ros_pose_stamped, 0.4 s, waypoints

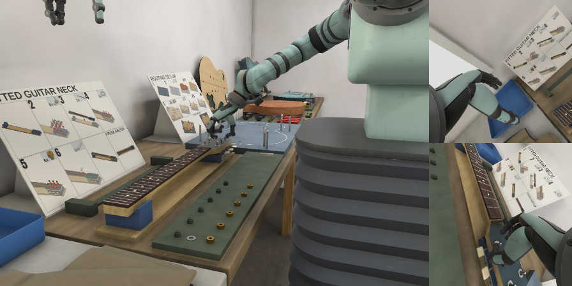R 424 -276 71, 0 0 -100, 82 58 0, 14, tips 14 21 90, 14 58 91, 5 37 62. L 501 254 389, 0 0 -100, -100 0 0, 70, tips 12 2 105, 18 -80 105, 3 -81 105. Base. Camera 77 774 329, 32 -92 -24, -94 -33 0
right_pose: {position: {x: 0.4244, y: -0.2759, z: 0.0712}, orientation: {x: 0.460, y: 0.888, z: -0.001, w: 0.000}}
right_gripper: {position: 0.0141}
right_thumb: {thumb_x: 0.0144, thumb_y: 0.0207, thumb_z: 0.0902}
right_index: {index_x: 0.0143, index_y: 0.0581, index_z: 0.0911}
right_middle: {middle_x: 0.0053, middle_y: 0.0367, middle_z: 0.0619}
left_pose: {position: {x: 0.5010, y: 0.2540, z: 0.3892}, orientation: {x: -0.706, y: 0.708, z: -0.002, w: 0.001}}
left_gripper: {position: 0.0698}
left_thumb: {thumb_x: 0.0122, thumb_y: 0.0020, thumb_z: 0.1047}
left_index: {index_x: 0.0175, index_y: -0.0802, index_z: 0.1053}
left_middle: {middle_x: 0.0034, middle_y: -0.0806, middle_z: 0.1054}
base: {forward: 0.0000, left: 0.0000, turn_left: 0.000}

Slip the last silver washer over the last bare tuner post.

right_pose: {position: {x: 0.3931, y: -0.1231, z: 0.0737}, orientation: {x: 0.475, y: 0.880, z: 0.000, w: 0.002}}
right_gripper: {position: 0.0151}
right_thumb: {thumb_x: 0.0144, thumb_y: 0.0205, thumb_z: 0.0903}
right_index: {index_x: 0.0143, index_y: 0.0591, index_z: 0.0911}
right_middle: {middle_x: 0.0053, middle_y: 0.0367, middle_z: 0.0620}
left_pose: {position: {x: 0.5011, y: 0.2543, z: 0.3890}, orientation: {x: -0.706, y: 0.708, z: -0.002, w: 0.001}}
left_thumb: {thumb_x: 0.0123, thumb_y: 0.0020, thumb_z: 0.1048}
left_index: {index_x: 0.0175, index_y: -0.0803, index_z: 0.1053}
left_middle: {middle_x: 0.0034, middle_y: -0.0808, middle_z: 0.1054}
base: {forward: 0.0001, left: 0.0000, turn_left: 0.000}
